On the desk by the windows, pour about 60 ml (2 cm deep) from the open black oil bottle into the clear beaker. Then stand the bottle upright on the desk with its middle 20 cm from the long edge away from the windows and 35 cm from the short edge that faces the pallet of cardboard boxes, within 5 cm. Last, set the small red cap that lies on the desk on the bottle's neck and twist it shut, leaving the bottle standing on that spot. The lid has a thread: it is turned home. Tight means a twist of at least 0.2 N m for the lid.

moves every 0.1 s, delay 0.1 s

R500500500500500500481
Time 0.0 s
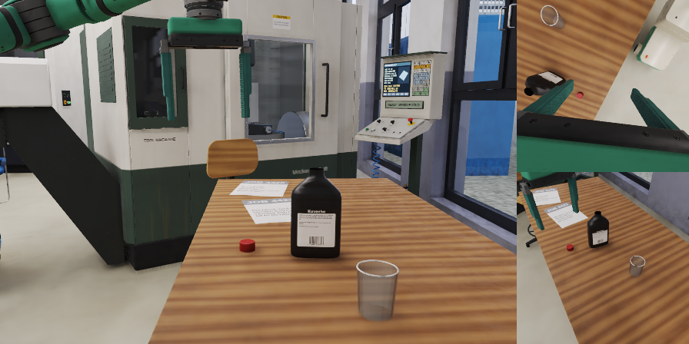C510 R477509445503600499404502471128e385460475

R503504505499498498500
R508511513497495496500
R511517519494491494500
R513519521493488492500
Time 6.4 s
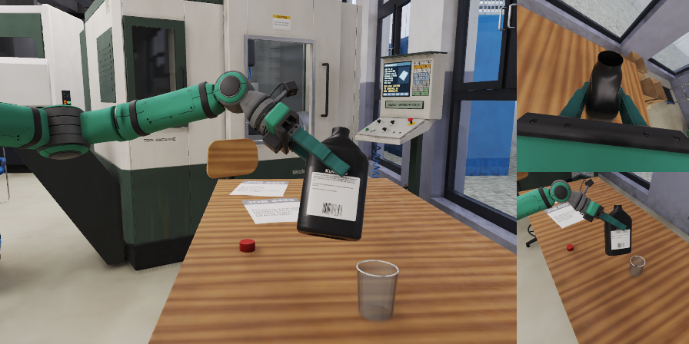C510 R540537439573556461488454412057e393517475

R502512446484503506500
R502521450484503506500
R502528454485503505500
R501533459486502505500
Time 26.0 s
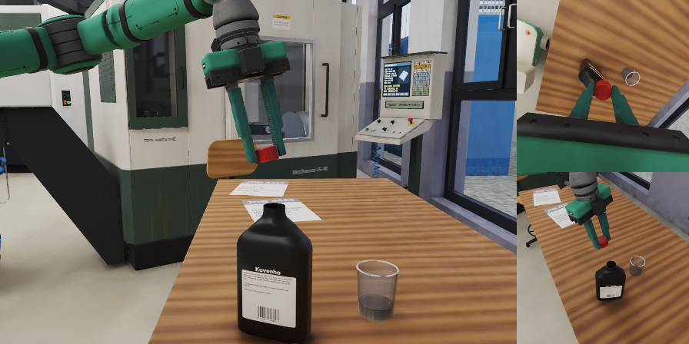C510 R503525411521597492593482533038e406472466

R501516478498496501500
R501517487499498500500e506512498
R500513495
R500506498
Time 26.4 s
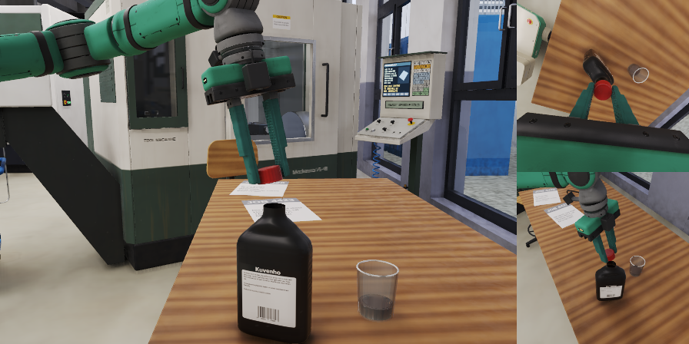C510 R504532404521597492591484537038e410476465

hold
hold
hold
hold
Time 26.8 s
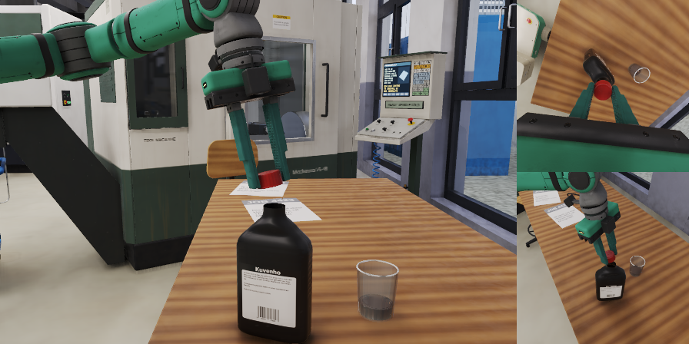C510 R504532405521597492591484537038e410476465

R500500501
hold
hold
hold
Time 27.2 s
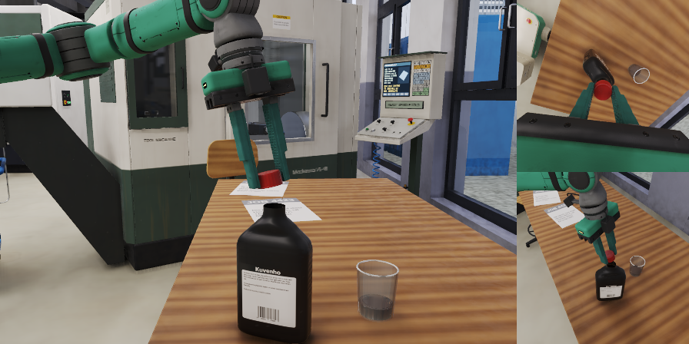C510 R503532405521597492591483537038e409476465

hold
R501502499
R501504499
R500505500
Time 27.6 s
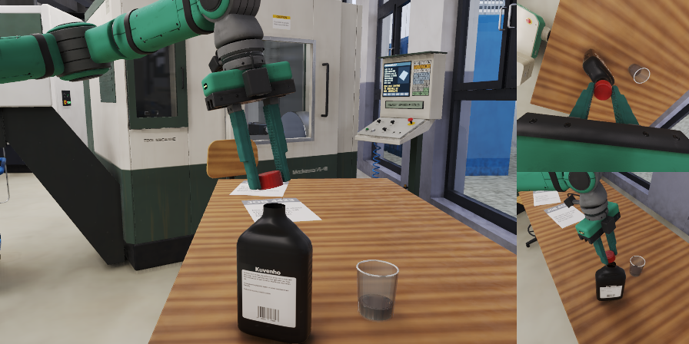C510 R504532405521597492591484537038e410476465

R500504501
R500504500
R500504500
R501504500
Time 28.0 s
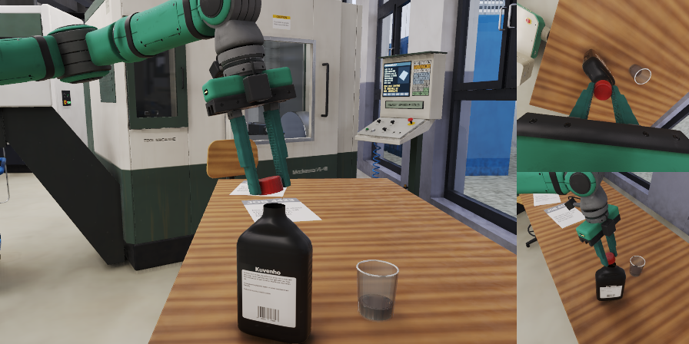C510 R504534405521597492591484537038e410477465

R501504500
R502502499
R503501498
R503500498
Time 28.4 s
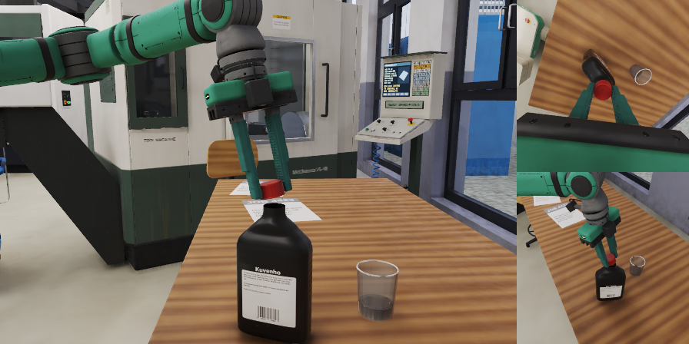C510 R505536404521597492591484537038e411478465

R503500499500500501500
R502501500502500506500
R501502499505500511500
R501503497506500513500
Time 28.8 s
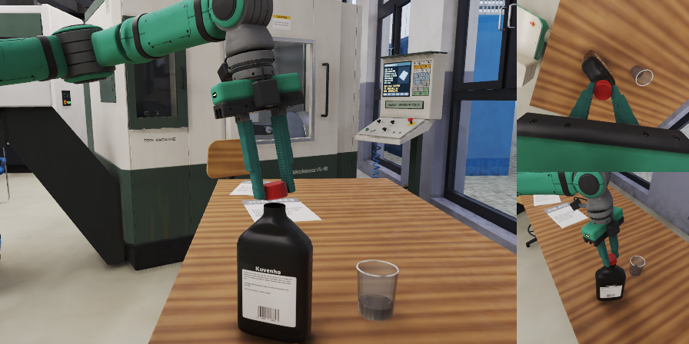C510 R506536403512599495593491536038e416476460

R501502500505500513500
R500503502503499508500
R499504502
R498505502
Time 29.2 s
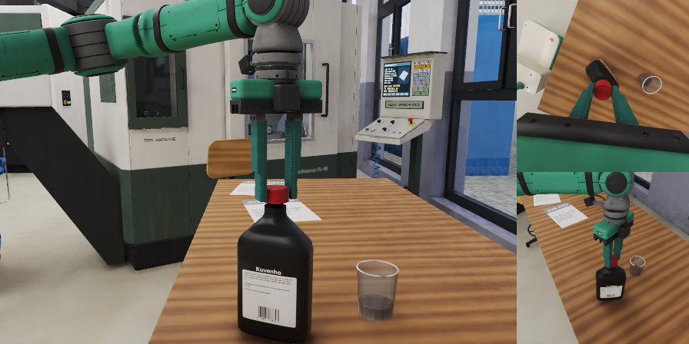C510 R506538404500600500593500537038e422475453

R499506500
R500505500
R500504499
R500504499
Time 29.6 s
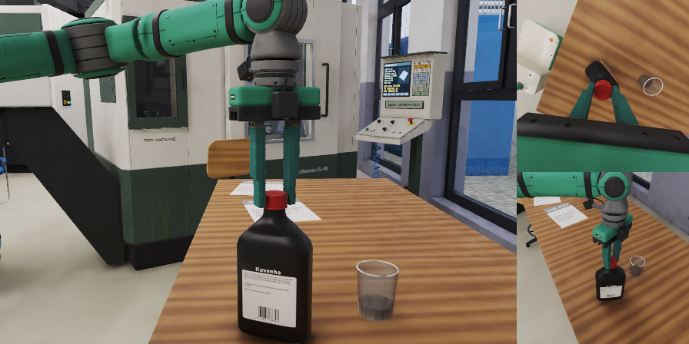C510 R505540404500600499593500537038e422476453

R500505499
R500500500
hold
hold
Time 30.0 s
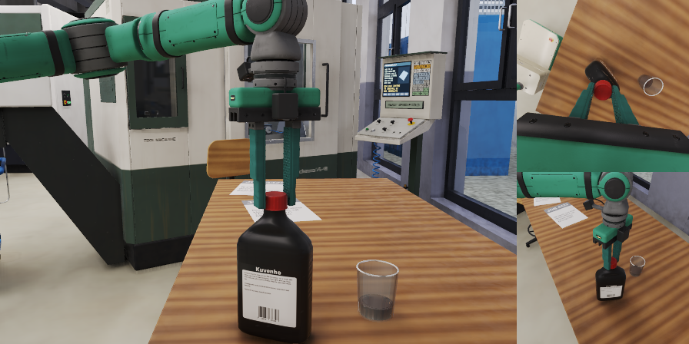C510 R505540404500600500593500537038e422476453

hold
hold
hold
R500500500500503500500
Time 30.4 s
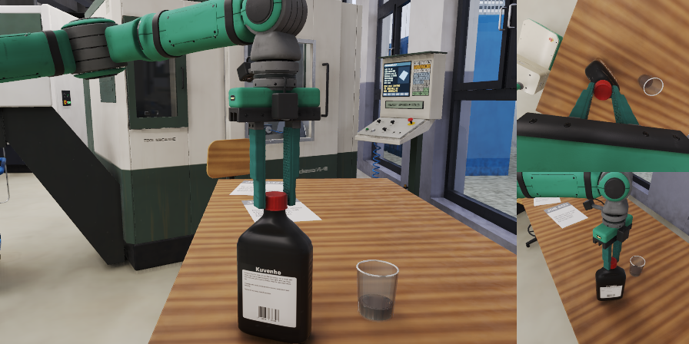C510 R505540404500600500593500537038e422476453

R500503500500515500500
R500506500500528500500
R500508500500536500500
R500510500500539500500
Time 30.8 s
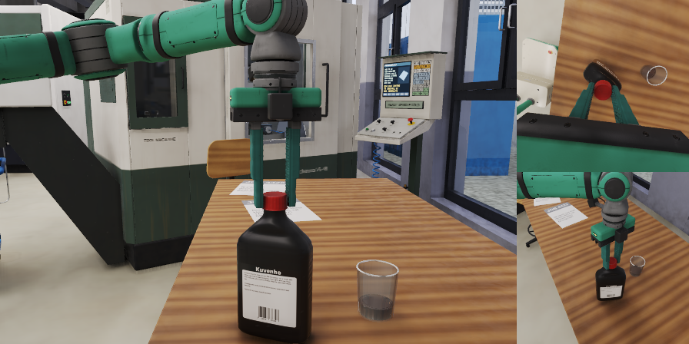C510 R505540404500600500600500502038e422477453

R500510500500540500500
R500511500501540500500
R500511500500540500500
R500512500500541500500
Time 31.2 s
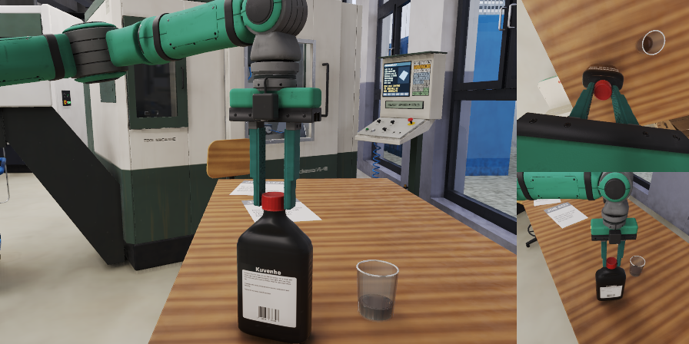C510 R505540404500600500583500445038e423478453

R500512500500541500500
R500511500500540500500
R500511501500540500500
R500511500500541500500
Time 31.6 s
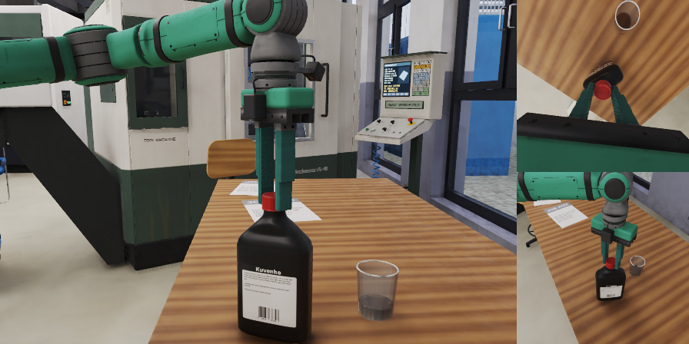C510 R505540404500600500544500410038e423479453

R501511500500541500500
R501511500500540500500
R500511500500540500500
R500511500500540500500
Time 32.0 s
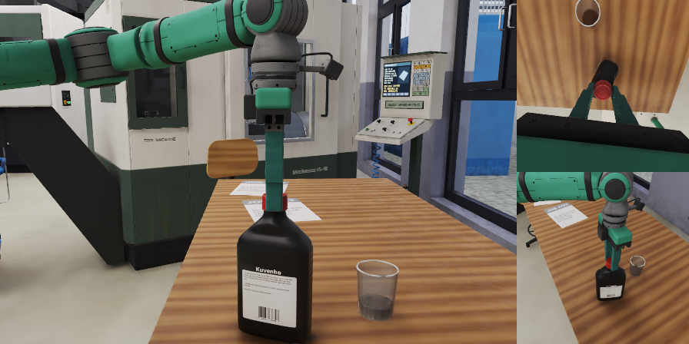C510 R505540404500600500477500403038e423480453

R500511500500540500500
R500511500500541500500
R500511500500541500500
R500510500500540500500
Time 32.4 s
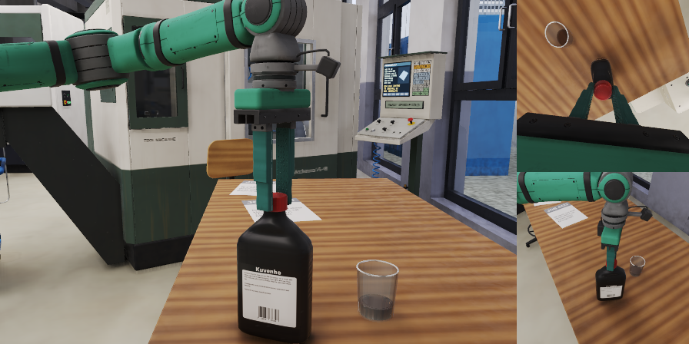C510 R505541404500600500425500433038e423481454

R500510500500540500500
R500510500500541500500
R500510500500541500500
R500510500500540500500
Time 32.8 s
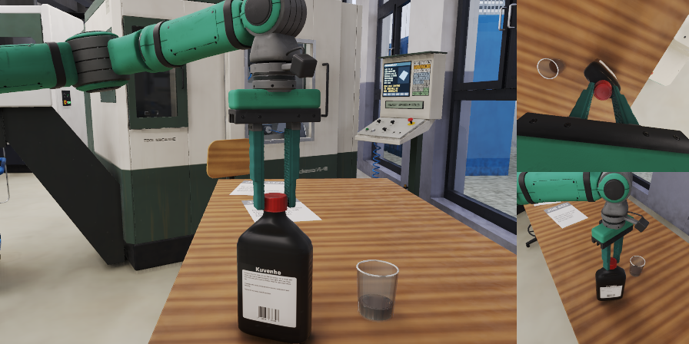C510 R505541404500600500402500480038e423482454

R500509500500540500500
R500509500500541500500
R500509500500541500500
R500509500500540500500
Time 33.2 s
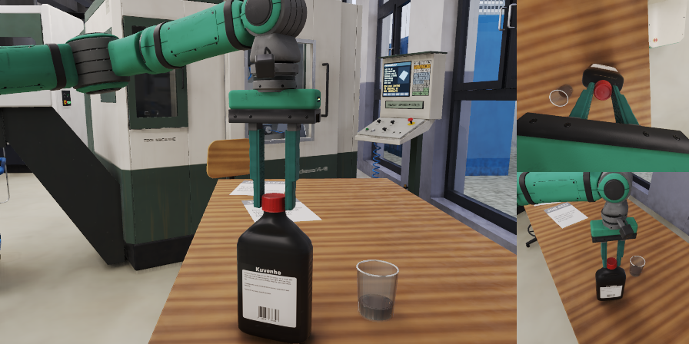C510 R505541404500600500408500540038e423483454

R500509500500539500500
R500508500500537500500
R500508500500534500500
R500508500500532500500
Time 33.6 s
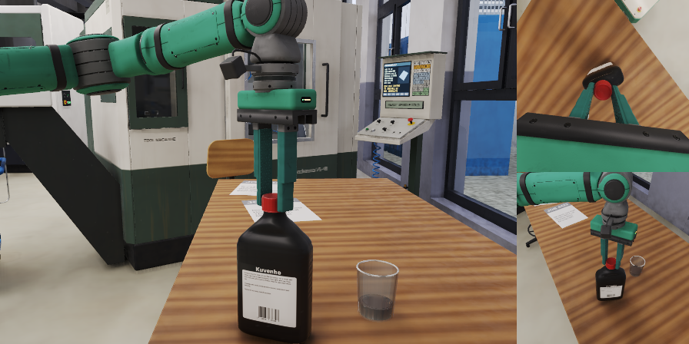C510 R505541404500600500449500586038e423484454

R500508500500530500500
R500509500500523500500
R500508500500516500500
R500508500500509500500
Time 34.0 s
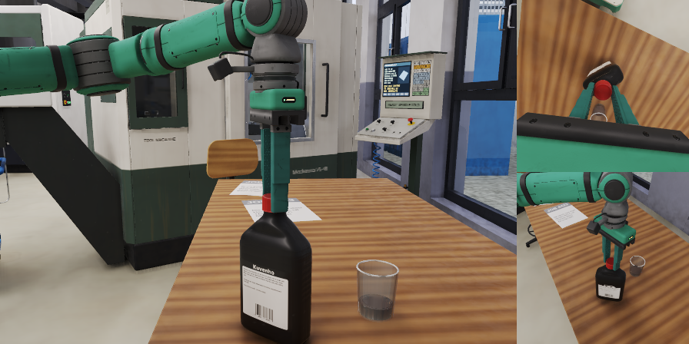C510 R505541404500600500481500598038e423484454

hold
hold
R500500500500500500500
hold
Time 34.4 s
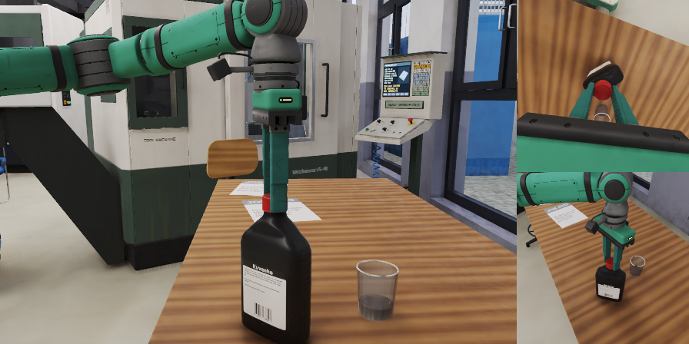C510 R505541404500600500483500599038e423484454

hold
hold
R500500500500500500532
hold
